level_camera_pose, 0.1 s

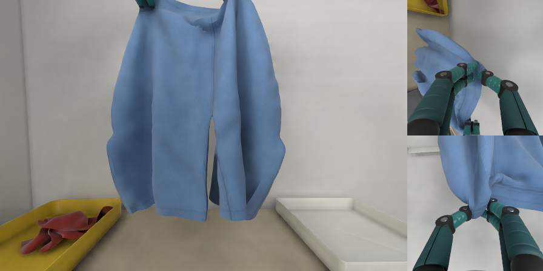R 67 -271 314, 0 71 71, -100 0 -1, 0, tips 0 -5 146, 12 11 147, -12 11 147. L -120 -271 313, -1 71 70, 0 -70 71, 0, tips 0 8 145, 12 -4 146, -12 -3 146. Base. Head 0 3. Camera 329, 0 5 100, 100 0 0
R517432329500571571400500499000t500500500i500500500m500500500 L470432328499571570500430571000t500500500i500500500m500500500 B500500500 E500500

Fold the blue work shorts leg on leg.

R517432328500571571400500499000t500529481i500476488m500475487 Lt500471482i500521488m500521488
